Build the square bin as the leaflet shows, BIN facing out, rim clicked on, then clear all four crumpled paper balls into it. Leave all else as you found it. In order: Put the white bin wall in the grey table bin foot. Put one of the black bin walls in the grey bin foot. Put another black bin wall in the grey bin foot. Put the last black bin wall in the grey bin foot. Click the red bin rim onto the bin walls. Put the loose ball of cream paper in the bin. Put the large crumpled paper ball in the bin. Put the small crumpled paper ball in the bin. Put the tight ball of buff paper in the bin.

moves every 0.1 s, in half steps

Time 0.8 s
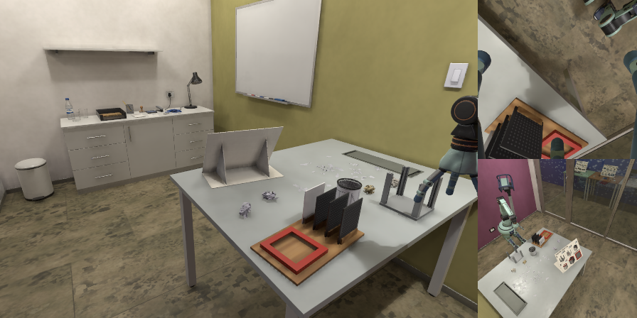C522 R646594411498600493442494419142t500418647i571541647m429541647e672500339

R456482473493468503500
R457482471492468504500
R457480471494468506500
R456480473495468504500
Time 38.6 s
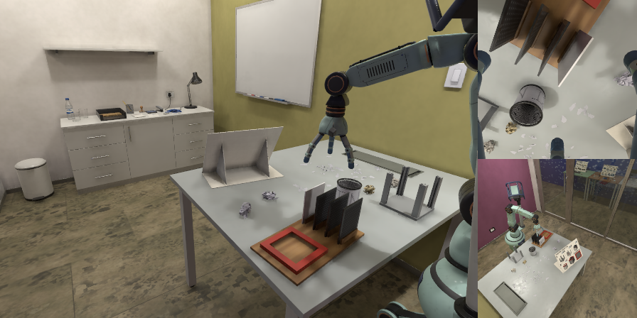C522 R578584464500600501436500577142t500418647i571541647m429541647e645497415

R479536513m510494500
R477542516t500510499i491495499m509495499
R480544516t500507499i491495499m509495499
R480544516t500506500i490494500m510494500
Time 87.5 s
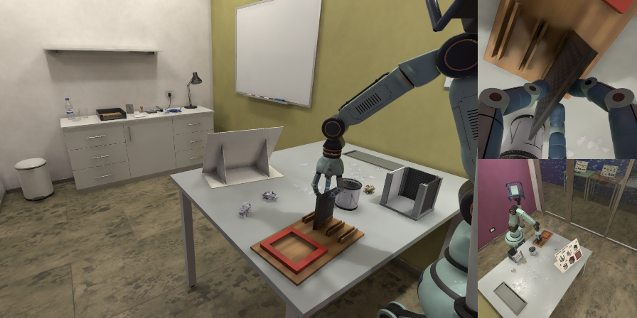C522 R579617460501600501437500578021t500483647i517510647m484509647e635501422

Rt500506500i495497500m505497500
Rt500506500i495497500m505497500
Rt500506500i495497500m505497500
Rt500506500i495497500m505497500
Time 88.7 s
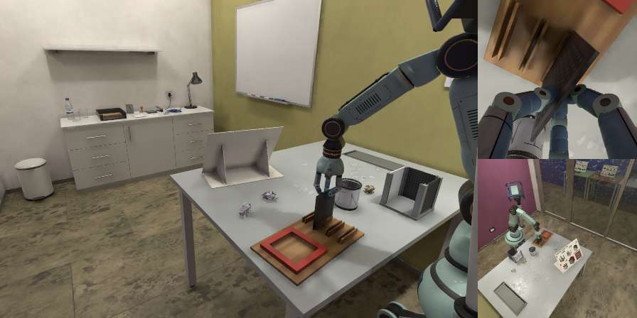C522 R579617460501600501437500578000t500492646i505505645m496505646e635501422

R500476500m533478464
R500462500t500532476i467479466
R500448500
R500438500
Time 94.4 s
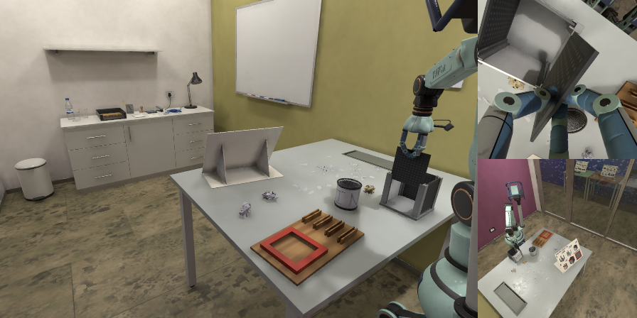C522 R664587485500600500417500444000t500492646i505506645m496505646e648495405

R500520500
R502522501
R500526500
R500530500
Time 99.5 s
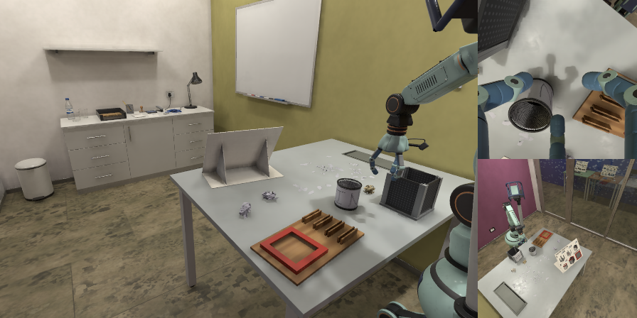C522 R634601471501600501418501442059t500462646i533519646m468519647e653494398

R413502454
R415502455499498502500
R413504457
R411506460498498503500
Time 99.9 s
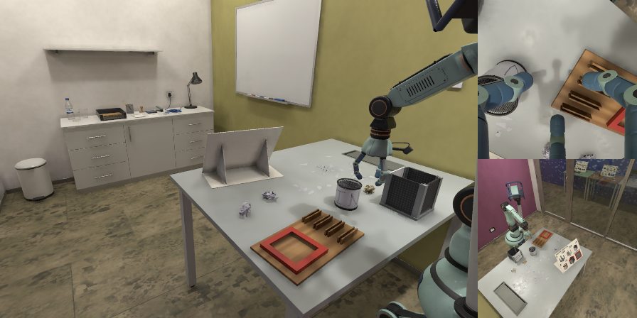C522 R615601461502600501419502441059t500462646i533519646m468519647e658494400

R413518461498496503500
R414530460
R418536460
R420538461499498502500
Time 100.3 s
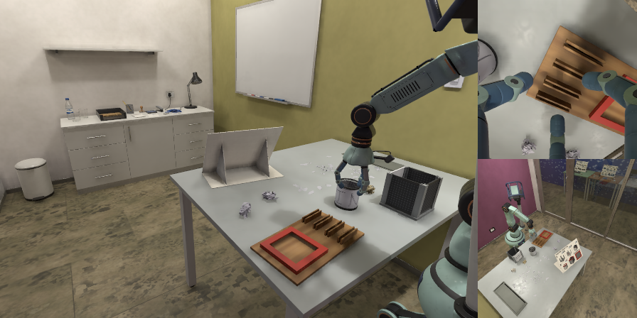C522 R596607452501600501420501440059t500462646i533519646m468519647e653495409

R422540462
R421542460501498503500
R422540462499498504500
R419540463498498503500
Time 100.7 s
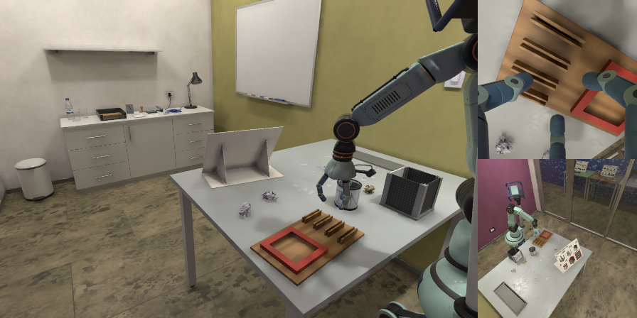C522 R579615444501600501421501438059t500462646i533519646m468519647e641498416

R421540464499498502500
R422542462
R428546464499498502500
R438550471
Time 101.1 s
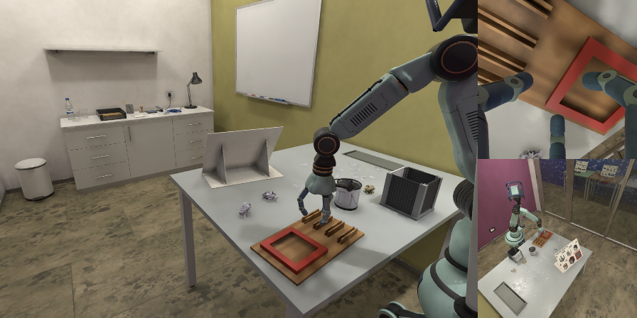C522 R563624436501600501422501437059t500462646i533519646m468519647e625504420

R459556482499498502500
R480560494
R494552498
R498544499
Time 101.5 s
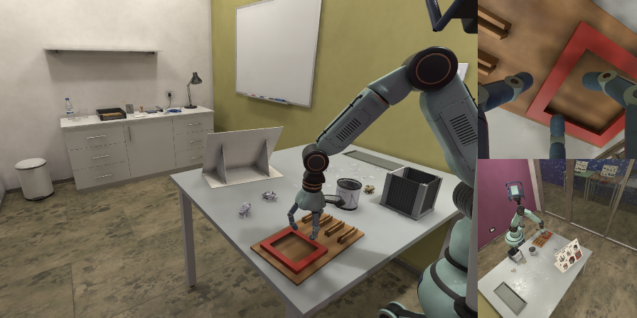C522 R557636433501600500423501437059t500462646i533519646m468519647e615510422

R498530499
R500520500
R502510501
hold
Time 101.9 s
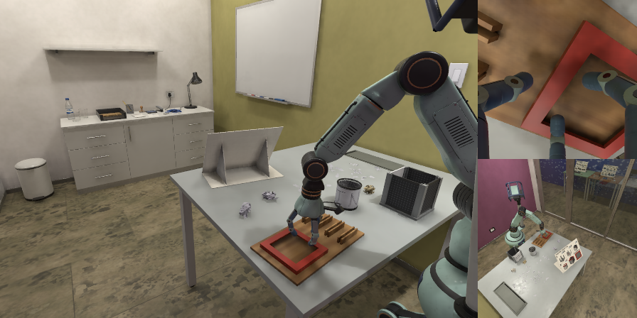C522 R557641433500600500423500437059t500462646i533519646m468519647e612512423

R500500500
hold
hold
R498508499
R497516498
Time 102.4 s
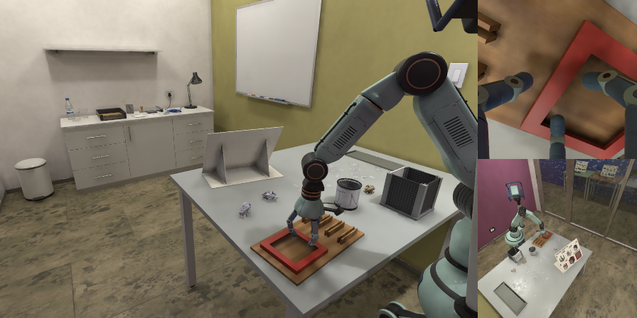C522 R556642433500600500423500437059t500462646i533519646m468519647e611512423

R496516499499500502500
R497512501
R500508500
hold
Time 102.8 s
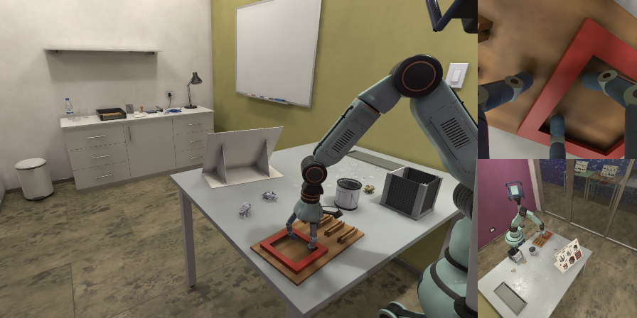C522 R556645433499600500423499437059t500462646i533519646m468519647e609514424

R500502500
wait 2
Rt500504500i496498500m505497499
hold
Rt500504500
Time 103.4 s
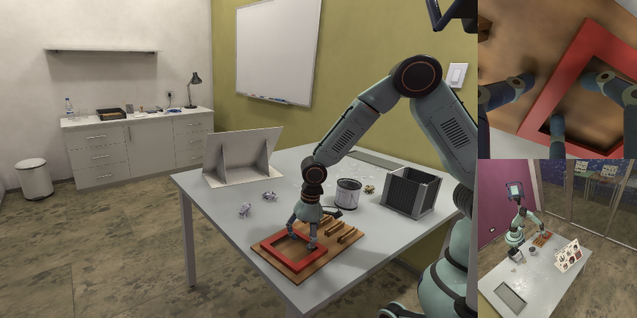C522 R556645433499600500423499437053t500465646i530518646m471517646e609514424

Rt500504500i496498500m504498500
Rt500504500i497498500m503498500
Rt500504500i497498500m503498500
Rt500504500i497498500m503498500
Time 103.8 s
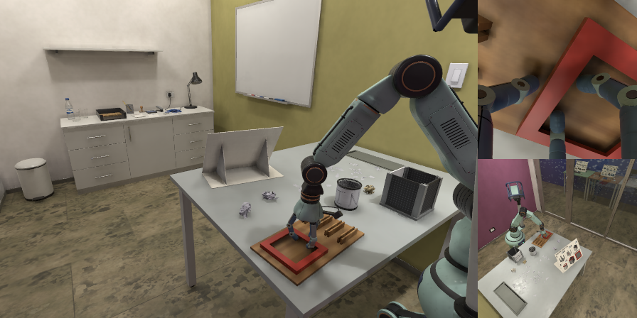C522 R556645433499600500423499437044t500470646i527516646m474515646e609514424

Rt500504500i497498500m503498500
Rt500504500i497498500m503498500
Rt500504500i497498500m503498500
Rt500504500i497498500m503498500
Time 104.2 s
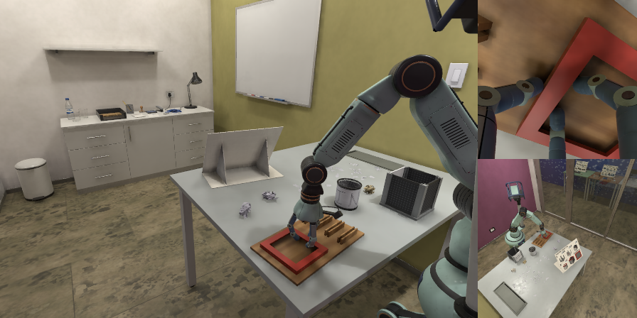C522 R556645433499600500423499437036t500475646i523514646m478513646e609514424

Rt500504500i497498500m503498500
Rt500499500i497498500m504498500
Rt500499500i497498500m499500500
Ri496498500
Rt500513495i486492493m514491493
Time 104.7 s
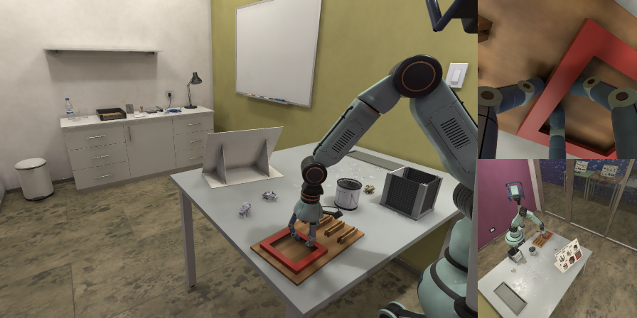C522 R556645433499600500423499437031t500475647i519511646m479512646e609514424

Rt500525488i473484482m529483482
Rt500533480i466479471m537479470
Rt500533480i475480478m527480477
Rt500535478i482481484m518481483
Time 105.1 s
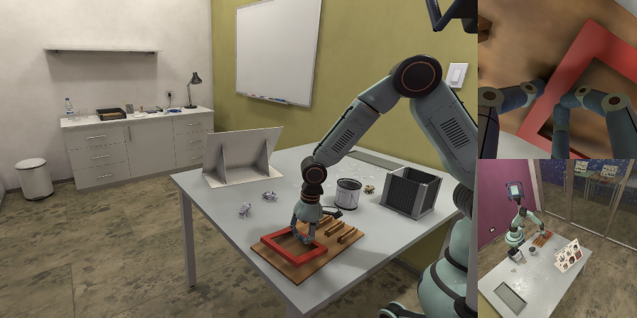C522 R556645433499600500423499437012t500478646i505508639m495508640e609514424

R500498500t500533480i479482481m523482479
R500494500
R500490500
R502488501
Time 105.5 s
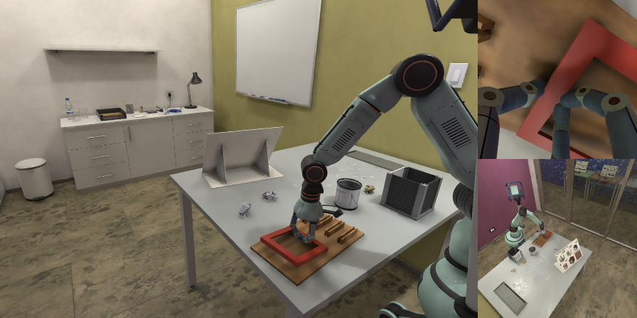C522 R556643433499600500423500437012t500478646i505509640m495509640e610513423

R500486500
R500484500
R501484498
R501484498
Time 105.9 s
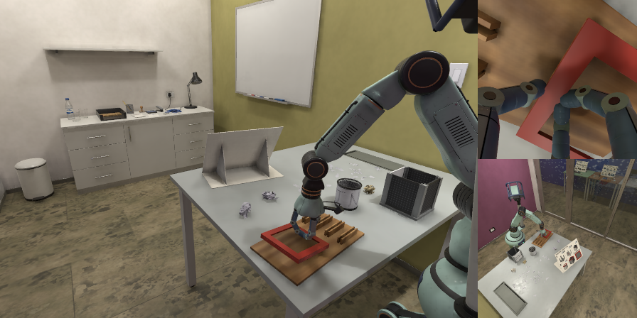C522 R556640433499600500423499437012t500478646i505509640m495509640e612511423

hold
hold
R500500500
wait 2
R503494502
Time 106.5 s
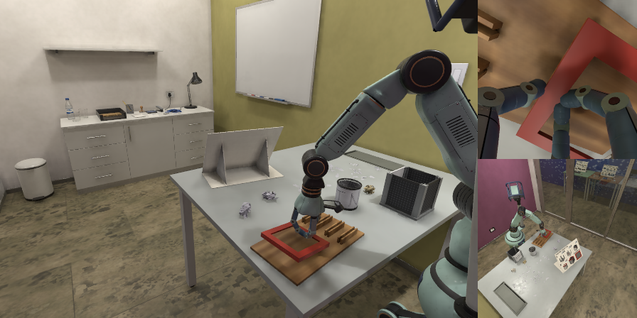C522 R556639433499600500423500437012t500478646i505509640m495509640e613511422

R507488504
R511482505501502498500
R514476507
R519466508502502497500
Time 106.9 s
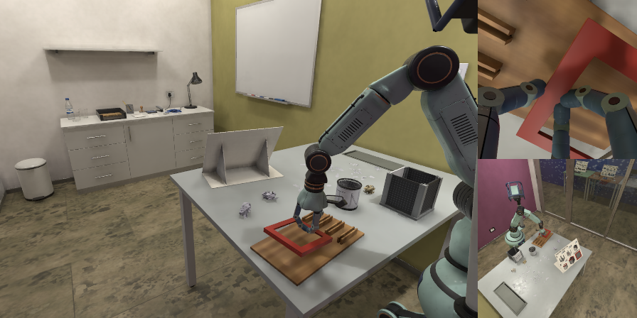C522 R559634434500600501422501438012t500478646i505509640m495509640e616509422

R522458510502502497500
R527452511502504497500
R532450514502504497500
R538450518502502497500
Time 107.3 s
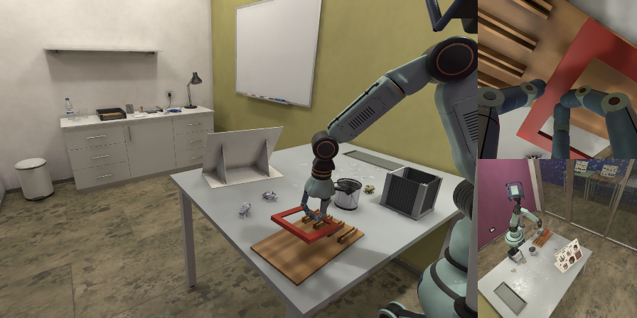C522 R565624437503600503421504439012t500478646i505509640m495509640e625504420

R547452524502502497500
R555460529502502497500
R563470532502502497500
R564476533502502497500
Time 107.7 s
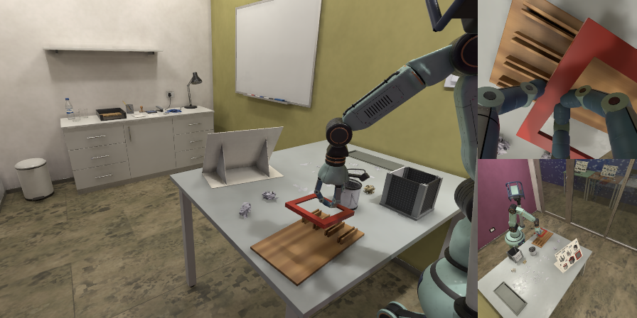C522 R578616444504600504420506441012t500478646i505509640m495509640e637499417

R565478532502502497500
R565478532502502497500
R567478533
R569478534502502497500
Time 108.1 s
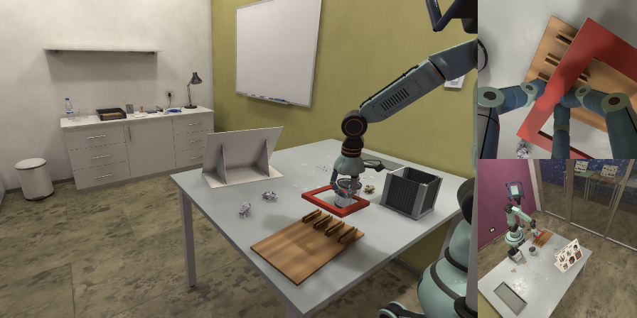C522 R593611451506600505419508442012t500478646i505509640m495509640e648496413

R570478535
R570478535
R569478537502502497500
R569480537
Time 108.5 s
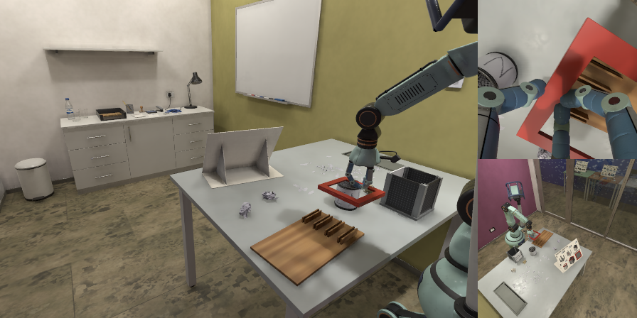C522 R609606459507600506418509443012t500478646i505509640m495509640e655495406

R571480538502502497500
R569484537
R569488537502500497500
R571494538502500497500
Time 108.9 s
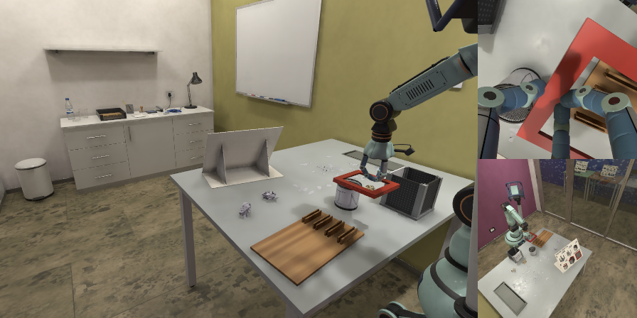C522 R624603467508599507418511444012t500478646i505509640m495509640e657494400

R570498539
R571502538
R572502536
R571500538502502497500
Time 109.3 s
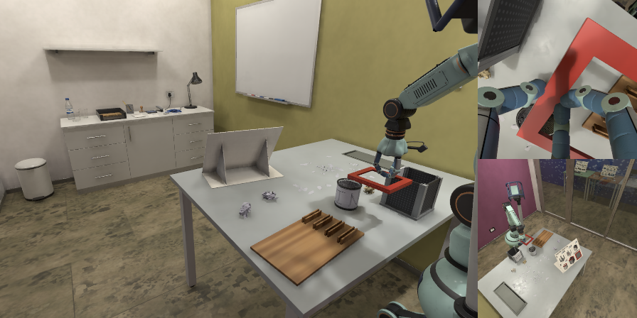C522 R640603475508599507418511444012t500478646i505509640m495509640e653495399

R572498540
R573498542
R570500542
R572502540
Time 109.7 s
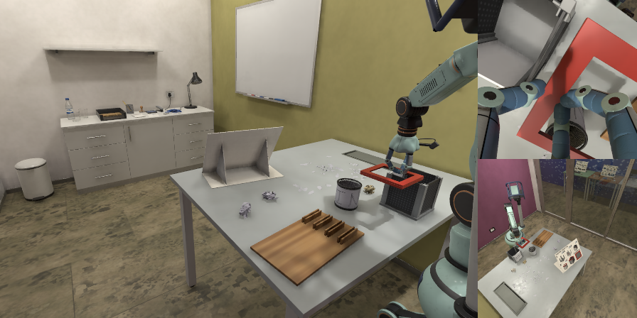C522 R656603484509599508418512445012t500478646i505509640m495509640e650495404

R570502539
R570504539502500497500
R572502540
R573500542
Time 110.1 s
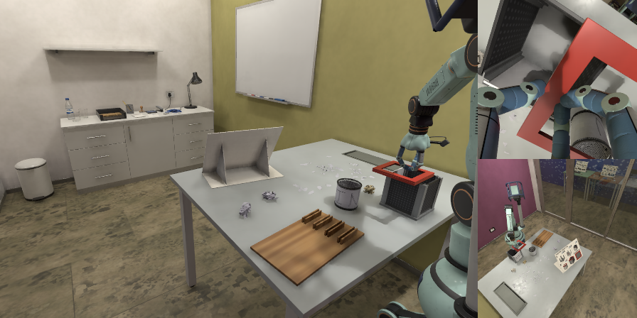C522 R672603492510599508418512445012t500478646i505509640m495509640e649496413

R573500542501502498500
R565502536
R557504530
R547504527
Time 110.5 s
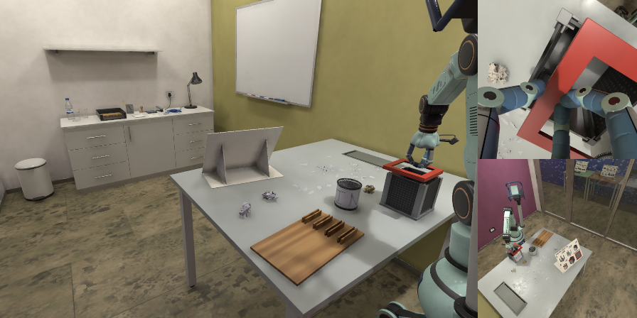C522 R686604500510599508417513445012t500478646i505509640m495509640e652498423

R541504522501500498500
R526508515
R516510508
R508512503501500498500
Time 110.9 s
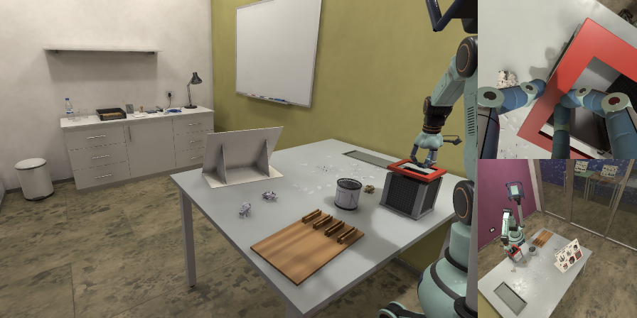C522 R691606503510599509417514445012t500478646i505509640m495509640e655500428

R503510499
R499506497
hold
hold
hold
